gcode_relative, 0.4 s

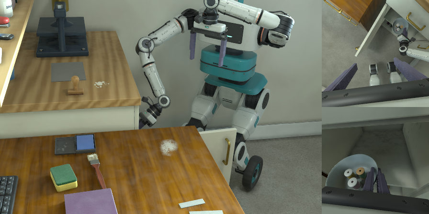R 580 -263 508, 68 -40 -61, -64 -73 -24, 9. L 436 62 950, 0 0 -100, 0 -100 0, 128. Camera 1954 792 1556, -76 -47 -45, -55 84 4

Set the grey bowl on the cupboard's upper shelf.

T1 G91 G1 X18.2 Y-74.5 Z-44.1 A-0.1 B0.6 C-11.8 S0.4
